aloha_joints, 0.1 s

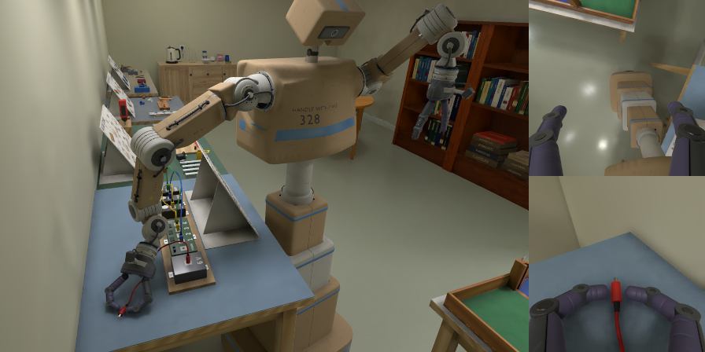R joints 9 71 -114 73 59 -45 -145, 167 -716 6, 57 -62 -53, -74 -68 0, 18, tips 0 -18 130, 0 17 130. L joints 137 11 -111 87 -83 46 -110, 380 152 417, 0 0 -100, 0 -100 0, 126, tips 0 75 146, 0 -74 147. Torso joints 599. Base. Camera 880 -810 705, -73 54 -43, 58 82 4
[2.392, 0.191, -1.941, 1.519, -1.452, 0.804, -1.919, 1.00, 0.000, 0.075, 0.146, 0.000, -0.074, 0.147, 0.155, 1.247, -1.995, 1.276, 1.027, -0.791, -2.538, 0.14, 0.000, -0.018, 0.130, 0.000, 0.017, 0.130, 0.599, 0.000, 0.000, 0.000]

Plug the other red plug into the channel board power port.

[2.392, 0.191, -1.942, 1.518, -1.452, 0.804, -1.920, 1.00, 0.000, 0.075, 0.146, 0.000, -0.074, 0.147, 0.117, 1.180, -2.004, 1.188, 1.105, -0.826, -2.556, 0.14, 0.000, -0.018, 0.130, 0.000, 0.017, 0.130, 0.599, 0.000, 0.000, 0.000]
